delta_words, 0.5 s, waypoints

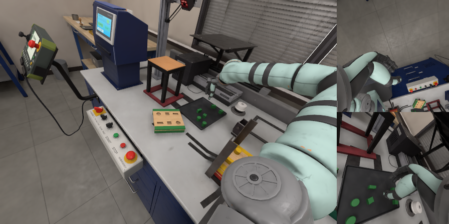R 267 353 579, 0 100 -1, 4 1 100, 32, tips 13 17 104, 20 61 105, 5 62 105. L -554 78 -197, 31 41 86, 13 -91 39, 21, tips 13 -23 104, 21 -56 105, 6 -56 105. Base. Head -43 32. Camera 498, 10 65 75, 99 -15 0

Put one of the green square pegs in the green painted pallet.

R right 15 down 84 near 22 cw 31t500500500i499499500m500500499 L right 0 tipaway 0 close 1t500500500m500500500 B500500500 E500500
